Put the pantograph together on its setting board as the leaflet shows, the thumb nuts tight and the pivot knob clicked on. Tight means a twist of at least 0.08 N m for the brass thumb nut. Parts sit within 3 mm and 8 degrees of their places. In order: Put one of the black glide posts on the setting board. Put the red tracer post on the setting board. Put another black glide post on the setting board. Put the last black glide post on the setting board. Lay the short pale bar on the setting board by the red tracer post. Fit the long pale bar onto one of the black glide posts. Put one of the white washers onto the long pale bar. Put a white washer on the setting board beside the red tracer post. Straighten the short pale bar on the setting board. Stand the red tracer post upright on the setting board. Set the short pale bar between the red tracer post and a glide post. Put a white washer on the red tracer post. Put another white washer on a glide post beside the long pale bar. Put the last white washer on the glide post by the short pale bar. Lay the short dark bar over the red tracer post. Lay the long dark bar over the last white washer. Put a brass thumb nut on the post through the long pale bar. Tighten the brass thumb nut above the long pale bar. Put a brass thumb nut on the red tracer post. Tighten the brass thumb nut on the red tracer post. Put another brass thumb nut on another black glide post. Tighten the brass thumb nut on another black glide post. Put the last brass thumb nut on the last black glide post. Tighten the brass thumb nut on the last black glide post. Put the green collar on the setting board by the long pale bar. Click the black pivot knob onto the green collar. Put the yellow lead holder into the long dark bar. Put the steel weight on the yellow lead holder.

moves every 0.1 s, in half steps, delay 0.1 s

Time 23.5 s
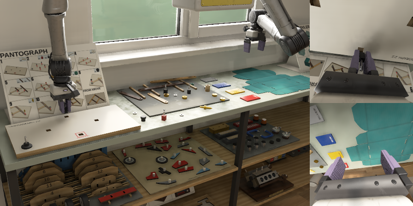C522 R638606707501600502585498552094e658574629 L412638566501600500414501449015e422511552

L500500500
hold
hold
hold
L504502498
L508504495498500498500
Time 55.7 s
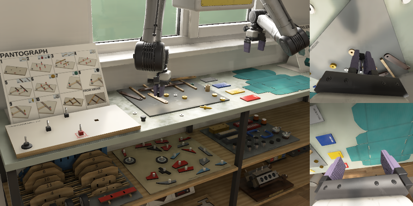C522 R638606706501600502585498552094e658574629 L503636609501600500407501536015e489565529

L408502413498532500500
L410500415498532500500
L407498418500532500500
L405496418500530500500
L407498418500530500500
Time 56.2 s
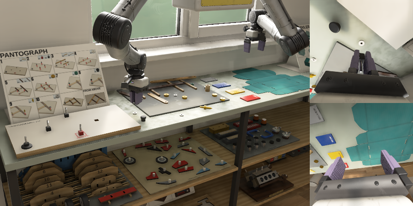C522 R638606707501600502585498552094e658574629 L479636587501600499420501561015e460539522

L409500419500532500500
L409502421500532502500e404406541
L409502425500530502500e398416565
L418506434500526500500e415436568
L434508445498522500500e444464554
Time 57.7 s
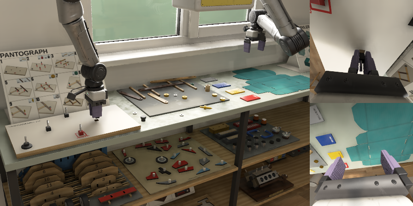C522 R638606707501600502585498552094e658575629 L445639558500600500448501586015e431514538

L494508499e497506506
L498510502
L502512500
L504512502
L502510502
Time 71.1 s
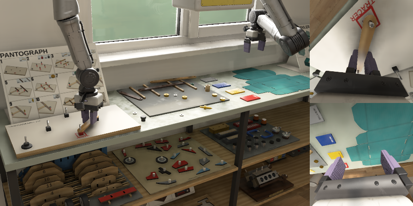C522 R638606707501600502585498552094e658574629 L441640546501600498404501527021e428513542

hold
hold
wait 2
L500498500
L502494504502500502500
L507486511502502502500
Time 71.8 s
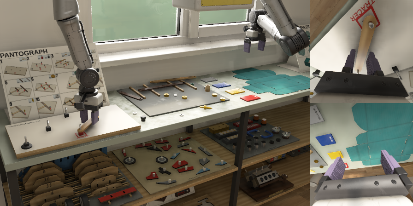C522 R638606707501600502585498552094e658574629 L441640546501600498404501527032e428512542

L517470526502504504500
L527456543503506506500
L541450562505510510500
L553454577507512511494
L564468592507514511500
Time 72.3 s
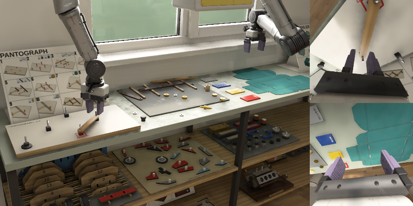C522 R637606707501600502585498552094e658574629 L448630557495600502406494533032e424506547

L569482601509516513500
L572494609511516513504
L571498613511516513500
L569498615511516513500
L567498615511516513500
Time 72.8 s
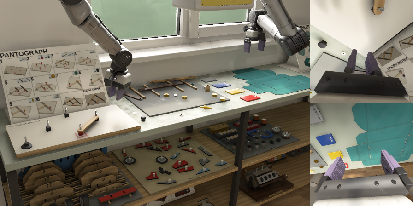C522 R638606706501600502585498552094e658574629 L466626584484598512413481544026e435525537

L567498615511516513500
L567496615511516513500
L571496613511518513500
L573498613511518513500
L572498611511516513500
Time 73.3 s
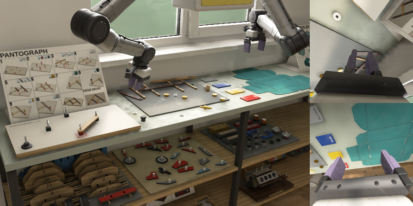C522 R638606707501600502585498552094e658574628 L484625614476594524423466555026e454557540

L568498611513516513500
L568496609511516513500
L568496609511516513500
L572498611511516513500
L572498609511516513500e564562592
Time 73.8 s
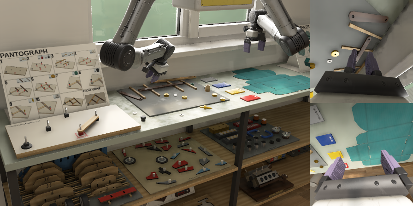C522 R638606707501600502585498552094e658574628 L503625643470587538437452561026e474580559

L570500609511516513500e559552596
L568500611511516513500e557542598
L571500613511516513500e557534600
L572502611511516513500
L563512602511516511500
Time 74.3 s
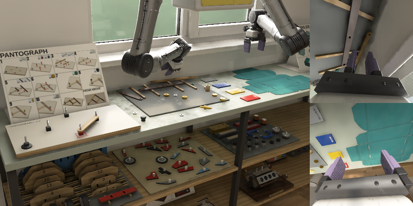C522 R638606707501600502585498552094e658574628 L521625673466579551453439563026e490591585

L552522589509514507500
L529530567507510505500
L513530545504506502500
L500526522
L497520508
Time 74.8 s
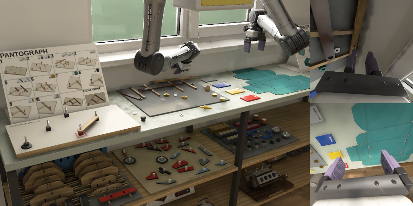C522 R638606707501600502585498552094e658574628 L531631692466573559462432563026e497592598

L498510502500500500500
hold
hold
hold
L498506500500500500474
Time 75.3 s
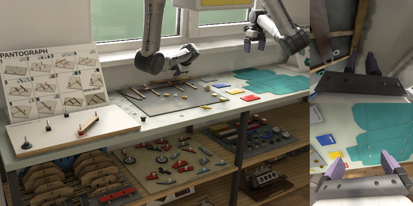C522 R638606707501600502585498552094e658574628 L531632692466573559462432563026e497592599

L496510502
L494512505
L493516509
L491526513
L490532515
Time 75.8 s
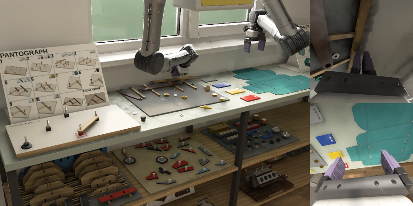C522 R638606707501600502585498552094e658574628 L529638694466573559462432563000e497592600

L491528511
L495522507
L498516502
L500510500
L504510496
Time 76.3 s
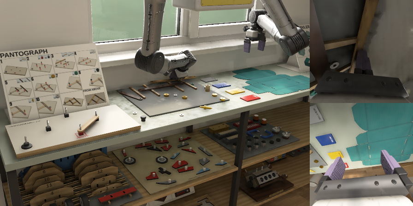C522 R638606707501600502585498552094e658574628 L528641695466573559462432563000e497592602

L509510489
L514510478498500500500
L521510470
L519510468
L513510472
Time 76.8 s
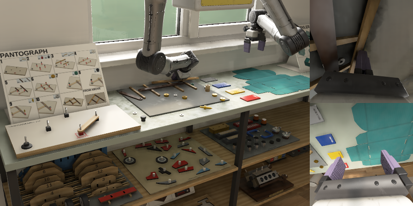C522 R638606707501600502585498552094e658574628 L531641692465573559463431562000e499592599

L511510473
L513508470e496502486
L507508475
L504504483
L507500493494500497500
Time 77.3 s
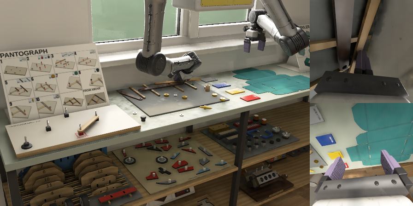C522 R638606707501600502585498552094e658574629 L533641687465573559463431562000e498593596

L516494500487502493535
L532488513477504488500
L546482517468506483500
L553482520464508480500
L552486518462508480500
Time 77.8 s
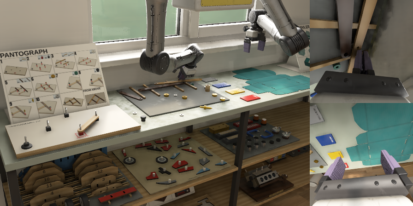C522 R638605707501600502585498552094e658574629 L542638689477587543459451577012e504593603

L550488519462508480500
L550486519462508480500
L542488516468506483500
L530490513477504488500
L515494504
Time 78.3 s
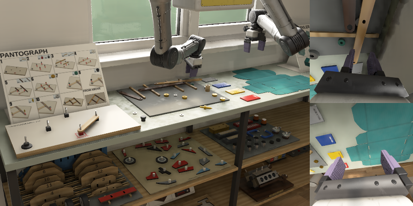C522 R638605707501600502585498552094e658574629 L554635693493599516459483590035e514590616

hold
hold
hold
L496502496500502500500
L491506493498506500500
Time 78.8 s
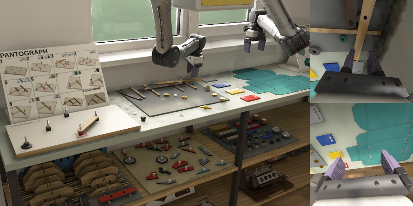C522 R638606707501600502585498552094e658574629 L554635693494599514459484590035e514590616

L487518489498508500500
L487528491500506500500
L491536495500504500500
L498536496
L502526500
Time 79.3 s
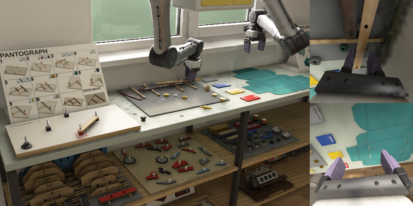C522 R638606707501600502585498552094e658574629 L552642691494599514464485592035e512590615

L502514500
hold
hold
L500500500500500500465
hold
hold
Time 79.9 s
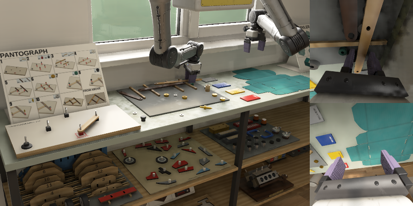C522 R638606707501600502585498552094e658574629 L552644691494599514464485592033e512590615

hold
hold
hold
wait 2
L500494496
L499486490
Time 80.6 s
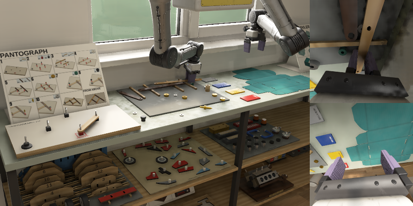C522 R638606707501600502585498552094e658574629 L552644691494599514464485592021e512590614

L491472477500498500500
L482460464500496500500
L464450448498492498500
L449448435498490498500
L433456425498486498500
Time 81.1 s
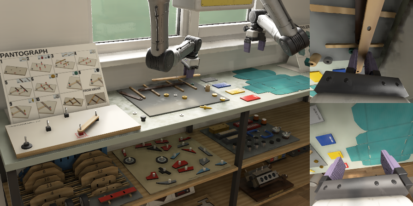C522 R638606707501600502585498552094e658574629 L545633681495599513459486590021e506593603

L423470418496484500500
L412486415496484500500
L406498416498484498500
L402502414498482498500
L404502410496482498500
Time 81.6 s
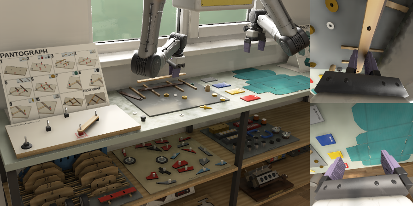C522 R638606707501600502585498552094e658574629 L523629659495599510446488583021e490591580

L406504410496482498500
L410504411498484498500
L408502411498484498500
L404498412498482498500
L402500412498482498500
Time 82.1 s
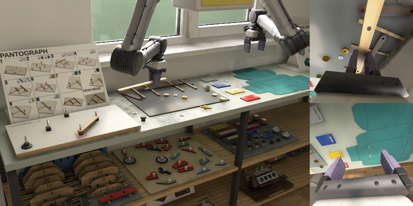C522 R638606707501600502585498552094e658574629 L495629633495600507432492573021e472578554

L404504412498484498500
L402502414498484498500
L400496414498482498500e438402432
L402494412498482500500
L408496409496484500500
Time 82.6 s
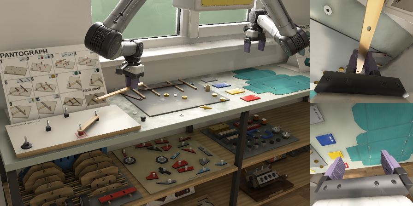C522 R638606707501600502585498552094e658574629 L472629613496600505422494563021e455553535

L410498411496484498500
L412500415498484498500
L412502415498484498500e452396487
L416504417498484498500e457406497
L428502429498486498500e462422506
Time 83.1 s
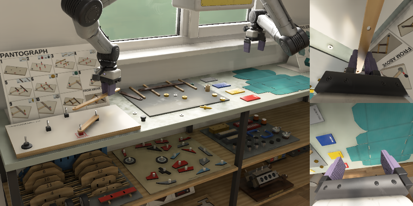C522 R638606706501600502585498552094e658574628 L449629590498600503414497551021e441525530

L440498444498488500500e473440507
L447498454498490500500e530486465
L442500446498490500500e596532421
L429500423498486498500e616546419
L414502411498484498500e599544445
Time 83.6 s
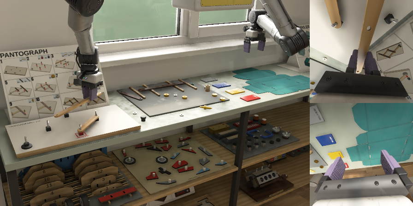C522 R638605706501600502585498552094e658574629 L433629575498600501409498541021e452523520

L403504408498484498500e577550469
L410508413498484498500e563560487
L427510423498486498500e548560499
L445510442498490500500e533552506
L464508464498494500500e519538508
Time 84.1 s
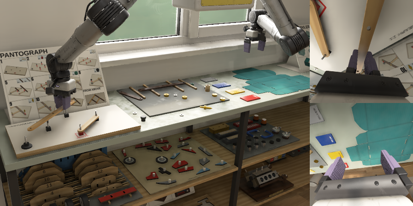C522 R638606706501600502585498552094e658574628 L411630554500600500404500529021e467536516

L482506480498496500500e509524507
L493504493
hold
hold
hold
hold
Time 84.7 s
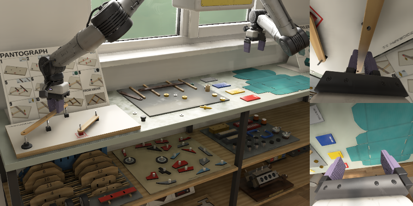C522 R638606707501600502585498552094e658574629 L409631551500600499404500528021e468539517

hold
L500502500502500498500
L500506500
L500510500502500498500
L500512502
L500512502
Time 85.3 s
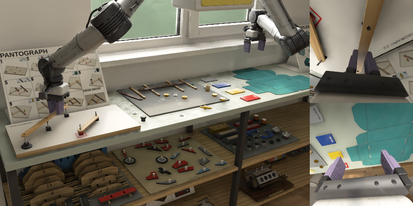C522 R638606707501600502585498552094e658574629 L409633551502600501404501528021e468540518

L500508502
L502510502
L504516502
L502500502500500500500
L504500500
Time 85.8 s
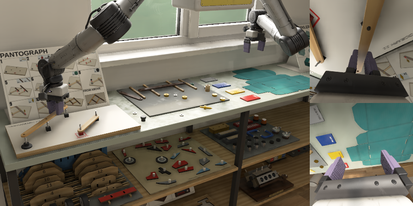C522 R637606706501600502585498552094e658574628 L409633551502600500404502527021e468541518

hold
hold
hold
hold
hold
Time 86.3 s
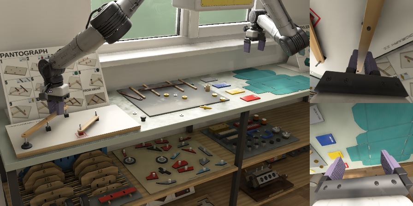C522 R638606707501600502585498552094e658574629 L409633551501600500404501527021e468541518

L502498502502500500500
L502494502
hold
L502498502
L500502502
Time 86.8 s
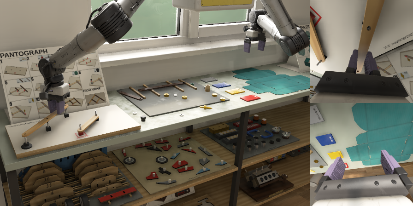C522 R638606707501600502585498552094e658574629 L409632552501600501404501527021e468540518

L500506500
L498510500
L500510500
L500512502
L502512502
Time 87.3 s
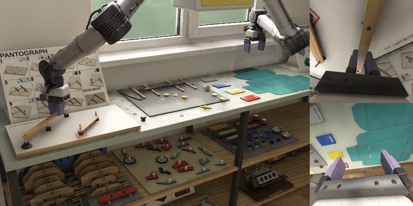C522 R638606706501600502585498552094e658574629 L409635552502600501404501527021e468542519

L500512502
L500512502
L500512502
L500510502
L502510504
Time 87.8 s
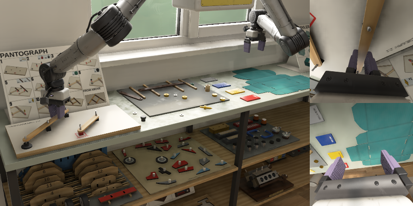C522 R638606706501600502585498552094e658574629 L409638552501600500404501527021e468543520

L502512504
L502512504
L500510504504500500500
hold
hold
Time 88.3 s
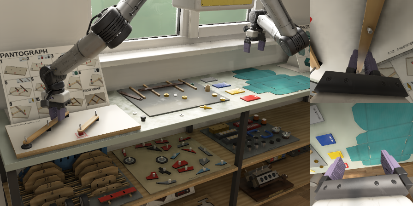C522 R638606706501600502585498552094e658574629 L409640552501600501404501527021e468545521

hold
L500500504502500500515
L500500504502500500511
hold
hold
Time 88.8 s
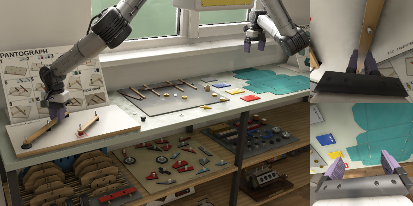C522 R638606706501600502585498552094e658574629 L409640552501600501404501527025e468545521

hold
hold
L502498500
L504492504
L515486508500494500500
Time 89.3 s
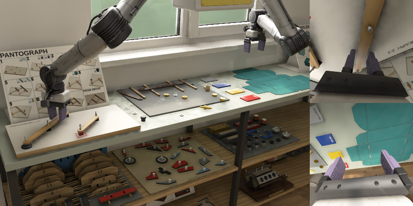C522 R638606707501600502585498552094e658574629 L410639553501600502404501527032e468545520

L532482515498486500500
L553482526498478500500
L577484540500468500500
L596488550500460500500
L605494555500454500500e586534493
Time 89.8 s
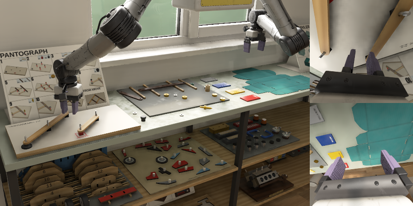C522 R638606707501600502585498552094e658574629 L425635561500600501400500504032e479545516

L609500557500452498500e593544504
L609504557500452498500e598546511
L609504555500454500500e603544519
L610502552500452500500
L614500552500452500500
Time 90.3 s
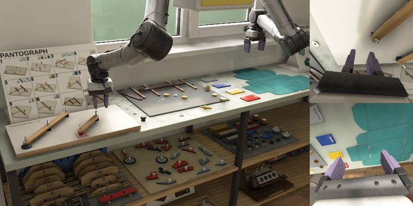C522 R638606707501600502585498552094e658574628 L454635575500600501408500462032e506556519

L615502556500454500500
L609506555500458500500
L590514547500464498500
L566518535500472498500
L541516522500482500500
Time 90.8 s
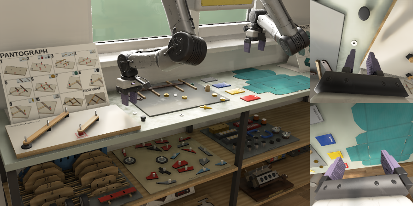C522 R638605707501600502585498552094e658574628 L479637587500600500427501432032e532563530

L521512512500490500500
L509506505
hold
hold
L500506498
L500512496
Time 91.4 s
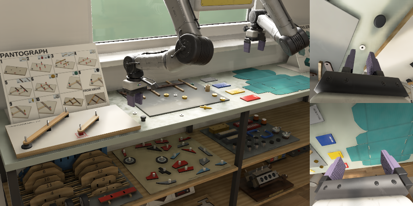C522 R638606707501600502585498552094e658574628 L481639589500600500430500429032e535564533

L500526496
L498536498
L498538500
L500532498
L502522498e503508510
